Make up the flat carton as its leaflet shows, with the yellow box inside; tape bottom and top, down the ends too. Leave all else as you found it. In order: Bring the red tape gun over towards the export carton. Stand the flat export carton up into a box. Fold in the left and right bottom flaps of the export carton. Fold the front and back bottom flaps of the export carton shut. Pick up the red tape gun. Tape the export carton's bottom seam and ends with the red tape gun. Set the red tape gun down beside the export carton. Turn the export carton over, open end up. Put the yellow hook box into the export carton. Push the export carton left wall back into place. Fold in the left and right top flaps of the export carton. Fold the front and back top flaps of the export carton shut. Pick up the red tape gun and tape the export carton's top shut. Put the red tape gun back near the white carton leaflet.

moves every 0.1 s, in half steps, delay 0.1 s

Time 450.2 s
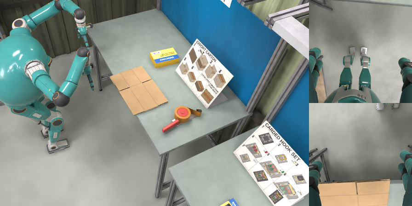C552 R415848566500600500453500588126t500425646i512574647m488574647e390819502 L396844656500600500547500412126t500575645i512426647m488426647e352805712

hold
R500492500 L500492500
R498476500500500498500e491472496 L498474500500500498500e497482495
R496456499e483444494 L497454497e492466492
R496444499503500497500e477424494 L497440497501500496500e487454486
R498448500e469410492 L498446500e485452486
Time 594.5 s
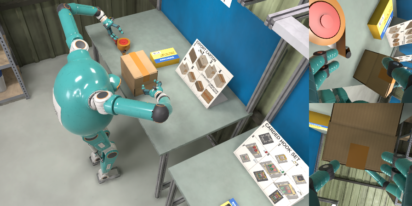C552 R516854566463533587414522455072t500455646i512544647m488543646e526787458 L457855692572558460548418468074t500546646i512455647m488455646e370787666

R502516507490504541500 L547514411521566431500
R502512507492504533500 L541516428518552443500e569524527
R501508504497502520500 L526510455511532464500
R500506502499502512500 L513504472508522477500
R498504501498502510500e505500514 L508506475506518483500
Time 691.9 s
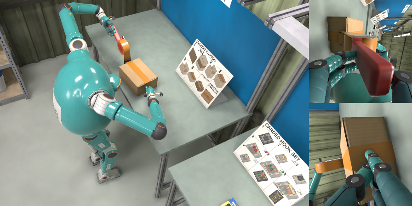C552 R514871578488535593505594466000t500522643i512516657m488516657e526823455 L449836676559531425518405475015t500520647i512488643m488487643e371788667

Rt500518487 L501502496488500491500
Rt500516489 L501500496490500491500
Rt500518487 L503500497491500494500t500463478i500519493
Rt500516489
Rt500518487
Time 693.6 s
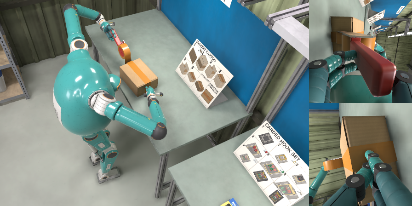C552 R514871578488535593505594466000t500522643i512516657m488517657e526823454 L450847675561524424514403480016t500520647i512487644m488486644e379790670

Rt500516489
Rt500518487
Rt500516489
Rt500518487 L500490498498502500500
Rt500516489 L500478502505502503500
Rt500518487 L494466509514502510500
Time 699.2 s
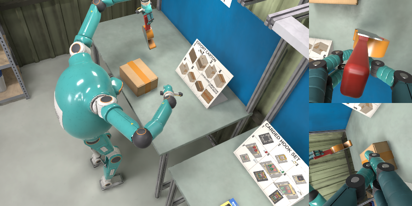C552 R541822535501543590500590457000t500523643i512516657m488517657e505785418 L511798662515598509445500583009t500513643i512482647m488491644e432764650

Rt500516489 B500478500
R501500496t500517487 B500477500
Rt500516489 B500475500
Rt500517487i500496499 B500473500
Rt500516489 B500471500
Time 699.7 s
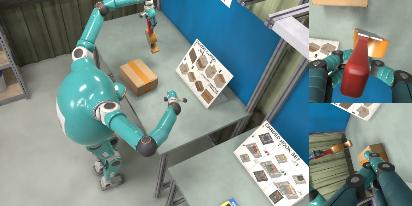C552 R547822523501543590500590457000t500522643i512515656m488517657e511785406 L517798650515598509445501583009t500513643i512482647m488491644e438764638

Rt500517487i500497500 B501470500
Rt500516489i500498500 B501469500
Rt500517487i500496499 B500468500
Rt500516489i500494499 Li500532483m500513494 B500466500
Rt500517487i500495499 B501465500
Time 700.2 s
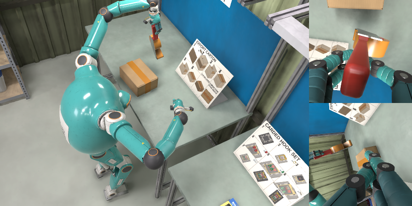C552 R554822510501543590500590457000t500523643i512515656m488517657e517785394 L524798636515598509445500583009t500513643i512482647m488491644e444764626

Rt500516489i500496499 B501464500
Rt500517487i500495499 B500463500
Rt500516489i500496499 B500462500
Rt500517487i500497500 B500462500
Rt500516489 B501461500
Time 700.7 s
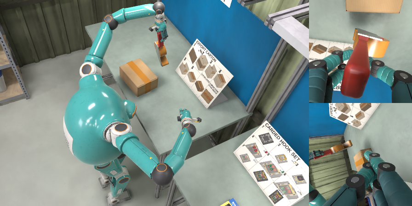C552 R563822491501543590500590457000t500523643i512515656m488517657e526785376 L533798617515598509445500583009t500513643i512482647m488491644e453764607

Rt500517487 B501461500
Rt500516489i500493499 B501460500
Rt500517487 B500460500
Rt500516489 B500460500
Rt500517487 Lt500472484i500533482m500512494 B500460500
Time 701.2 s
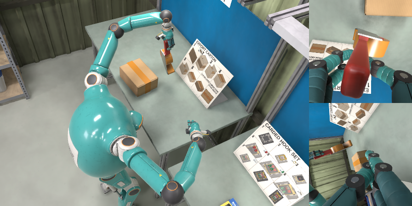C552 R574822469501543590500590457000t500523643i512517657m488517657e538785352 L544798596515598509445500583009t500513643i512482647m488491644e465764584

Rt500516489 B501460500
Rt500517487 B501461500
Rt500516489 B501461500
Rt500517487 B500461500
Rt500516489 B500462500
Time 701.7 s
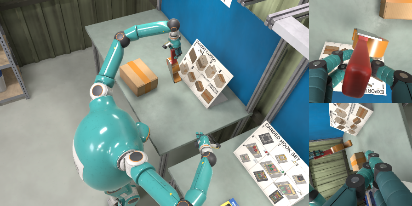C552 R584822450501543590500590457000t500522643i512517657m488517657e548785333 L554798576515598509445500583009t500513643i512483646m488491644e474764564

Rt500517487 B500463500
Rt500516489 B501464500
Rt500517487 B501465500
Rt500516489 B500466500
Rt500517487 B500467500
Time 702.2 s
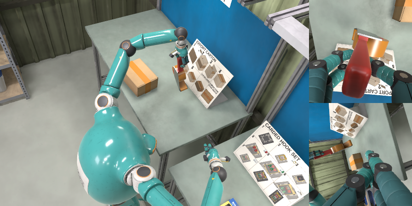C552 R592822434501543590500590457000t500523643i512517657m488517657e555785318 L562798560515598509445500583009t500513643i512483646m488491644e482764550

Rt500516489 Lt500472484i500533481m500511495 B500468500
Rt500517487 B500470500
Rt500516489 B501471500
Rt500517487 B501473500
Rt500516489 B500475500
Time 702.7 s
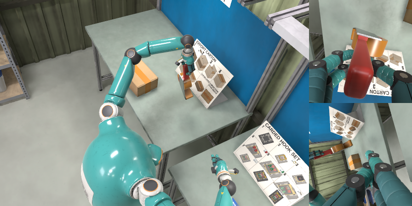C552 R600822417501543590500590457000t500523643i512517657m488517657e564785300 L570798544515598509445500583009t500513643i512483646m488492644e491764532

Rt500517487 B500476499
Rt500516489 L498496500500500500500 B500478499
Rt500517487 B500480500
Rt500516489 B500482501
Rt500517487 B501483500
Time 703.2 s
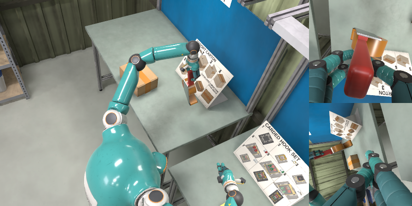C552 R605822407501543591500591457000t500523643i512517657m488517657e568785291 L575798534515598509445501583009t500513643i512483646m488492644e495764523

Rt500516489 B501486500
Rt500517487 B500488500
Rt500516489 B500490500
Rt500517487 Li500533480m500510496 B500492500
Rt500516489 B500494500
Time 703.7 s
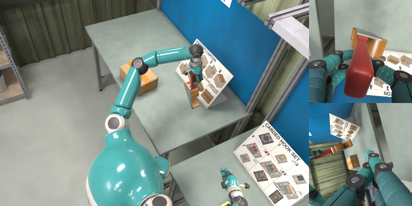C552 R608822401501543591500591457000t500523643i512517657m488517657e572785284 L578798527515598509445501583009t500513643i512483646m488492644e499764516

Rt500517487
Rt500516489 B500499500
Rt500517487 L498498501
Rt500516489
Rt500517488
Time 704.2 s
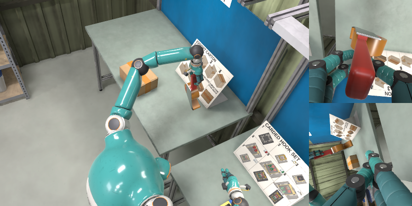C552 R609822401501543590500590457000t500523643i512517657m488517657e572785283 L579798527515598509445501583009t500514644i512483645m488492644e499764515

Rt500515489i500492498
Rt500517488
Rt500515489
Rt500517488i500495499
Rt500515489i500496499
Rt500517488
Rt500515489i500497500 L500500500
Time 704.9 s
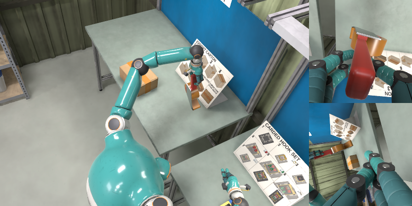C552 R609822400501543590500590457000t500523642i512515656m488517657e572785283 L579798527515598509445501583009t500514644i512483645m488492644e499764515

Rt500517488i500494499 L507514506
Rt500515489i500496499 L514534512502500499500
Rt500517488i500494499 L523558522503498497500
Rt500515489i500496499 L530576530505498495500
Rt500517488 L526586527506500493500m500509497
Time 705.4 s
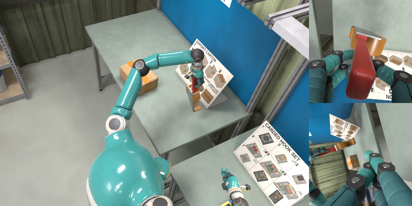C552 R609822400501543590500590457000t500523642i512516657m488517657e572785283 L583808530516598511444500583009t500514644i512483645m488492644e501767516

Rt500515489 L517586516506500493500
Rt500517488i500497500 L500582502506498491500
Rt500515489i500498500 L486576490507498487500
Rt500517488i500496499 L468560478510500486500
Rt500515489i500494499 L452544470510502484500
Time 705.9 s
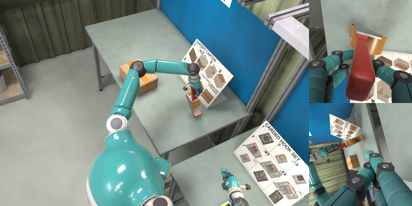C552 R609822400501543590500591457000t500523642i512516657m488517657e572785283 L583833531525595518444500583009t500514644i512483645m488492644e493776523

Rt500517488i500495499 L444530461510502484500e424498514
Rt500515490i500497500m500495499 L439530456507500489500
Rt500516488i500496499 L440534458502500499500
Rt500515490i500494499 L445540464496500507500
Rt500516488i500494499 L459538473496500509500i500533480m500507498
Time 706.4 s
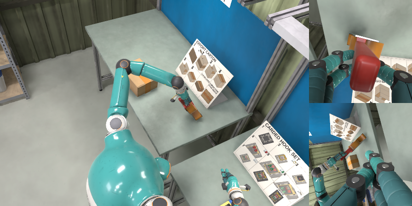C552 R608822400501542591500591458000t500523642i512516657m488517657e572785283 L569840521534591522444500583009t500514644i512484645m488493643e478776526

Rt500515489i500495499 L473530483496500509500
Rt500516488 L490520491m500505499
Rt500515489 L499510498
Rt500517488i500496499m500495499
Rt500515489
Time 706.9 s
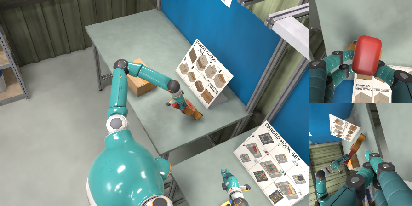C552 R609822400501543590500590457000t500523642i512516656m488517657e572785283 L564844518531593521443500582009t500514644i512483645m488494642e475778527

Rt500516488i500497500 Li500534480m500491501
Rt500515489i500494499 Lm500487500
Rt500516488 Lm500489499
Rt500515489i500494499 Li500536479m500487500
Rt500516488i500495499 Lm500485500
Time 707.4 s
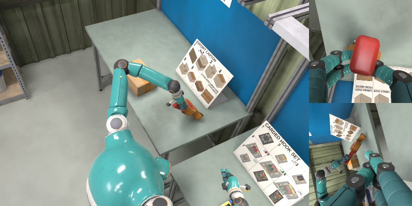C552 R609822400501543590500590457000t500523642i512515657m488517657e572785283 L564845518530593520443500583012t500512643i512482645m488484641e475778527

Rt500515489 Lm500482502
Rt500516488 Lt500474484m500489502
Rt500515489i500496499
Rt500516488
Rt500515489
Rt500516488i500494499
Rt500515489
Rt500516488
Rt500515489 L499502498
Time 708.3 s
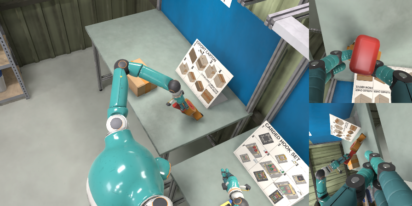C552 R609822400501543591500591457000t500523642i512515656m488517657e572785283 L564845518530593520444500583020t500512643i512481645m488467643e475778527

Rt500516488i500497500 L491510494499500504500
Rt500515489 L484522488497500505500
Rt500516488i500495499 L474536481496500507500
Rt500515489i500492498 L466548477494502509500
Rt500516488 L466554477493502511500
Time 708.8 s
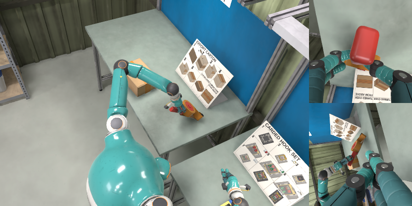C552 R609822400501543590500591457000t500523642i512516657m488517657e572785283 L558852514525595517444500583020t500511642i512481646m488467643e474780527

Rt500515489i500495499 L468558480493500511500e503508503
Rt500516488i500497500 L472560481493500511500e510508502
Rt500515489 L476560482493500511500e516514504
Rt500516488i500495499 L479562485493500511500e519518505
Rt500515489i500495499 L483562487494502509500e519518505
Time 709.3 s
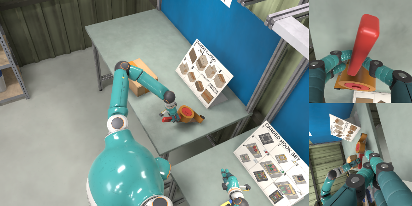C552 R609822400501543590500590457000t500523642i512517657m488517657e572785283 L551867509517598512443500582019t500510642i512481646m488467643e476782528

Rt500516488i500495499 L486562490494502509500
Rt500515489i500494499 L489560493493500511500
Rt500516488 L493550494496500509500
Rt500515489 L495536497499502506500
Rt500516488 L496518499
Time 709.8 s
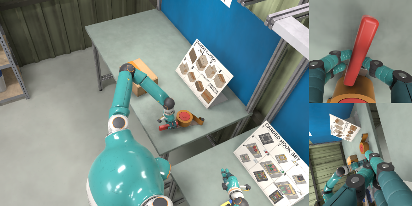C552 R609822400501543590500590457000t500523642i512516657m488517657e572785283 L548883507510599507443500582020t500510642i512480646m488467643e482788529

Rt500515489
Rt500516488 L499500498500500502500
Rt500515489
Rt500516488 Lt500497499i500516494m500501503
Rt500515489 L501498502500502502500t500508504i500499501
Rt500516488 L503498505t500507503m500502502
Rt500515489 L505500505m500504501
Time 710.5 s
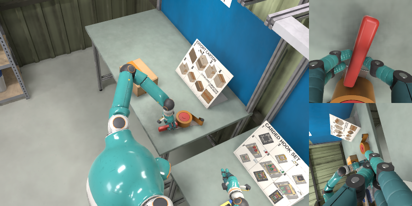C552 R609822400501543591500591457000t500523642i512516657m488517657e572785283 L547884507509599506444500583024t500515644i512479646m488468646e483789530

Rt500516488 L507502506m500504501
Rt500515489 L507502506m500504501
Rt500516488 L505502505m500505500
Rt500515489 L502502507m500506500
Rt500516488 L502502507t500495499i500505499m500505499
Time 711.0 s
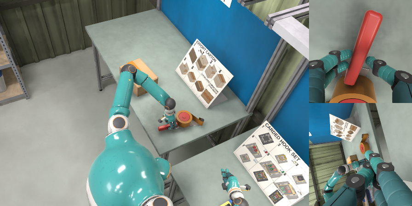C552 R609822400501543590500590457000t500523642i512516657m488517657e572785283 L549885508509599506444500583025t500517645i512478647m488472647e484789530

Rt500515489 Lt500482493i500515495m500514496
Rt500516488 Lt500477489i500519493m500518494
Rt500515489 L502500500t500476487i500519492m500521492
Rt500516488 Lt500474485i500521491m500524491
Rt500515489 L500500500500498500500t500472483i500523490m500526490
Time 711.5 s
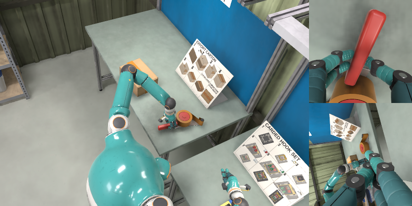C552 R609822400501543590500590457000t500523642i512516657m488517657e572785283 L549885509509599506444500583018t500514644i512482646m488476646e484789530

Rt500516488 L500498502500492500500
Rt500515489 L501498502500488500500
Rt500516488 L503500503500482500500
Rt500515489 L503500503500480500500
Rt500516488 L503498505500480500500
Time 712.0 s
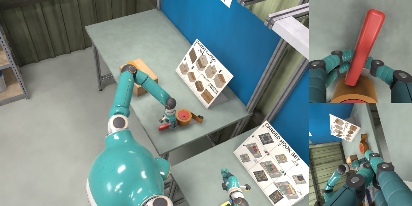C552 R609822400501543591500591457000t500523642i512516657m488517657e572785283 L550885509508599506438500578017t500513644i512482646m488476646e484790530

Rt500515489 L503498505500480500500
Rt500516488 L503500505502480500500e509494496
Rt500515489 L503500503502482500500
Rt500516488 L507502496500488500500e496534507
Rt500515489 L504506493498490501500e479574518
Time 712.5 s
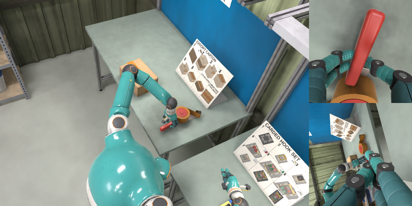C552 R609822400501542591500591458000t500523642i512516657m488517657e572785283 L551885511507599508425500566017t500513644i512482646m488476646e486789529

Rt500516488 L497500505500488500500e467578517
Rt500515489 L495498511502492500500e475550508
Rt500516488 L496498507502496500500e489518503
Rt500515489
Rt500516488
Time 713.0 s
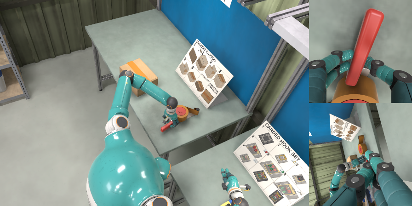C552 R609822400501543590500590457000t500523642i512516657m488517657e572785283 L550885511506599508420500560017t500513644i512482646m488476646e481803532

Rt500515489 Lt500478488i500519492m500520493
Rt500516488 Lt500491496i500508498m500508498
Rt500515489 Lt500501500i500499500m500499500
Rt500516488 Lt500502500i500498500m500498500
Rt500515489 Lt500502500i500497500m500497500
Rt500516488 Lt500503500i500496500m500496500
Rt500515489 Lt500516500i500489500m500489500
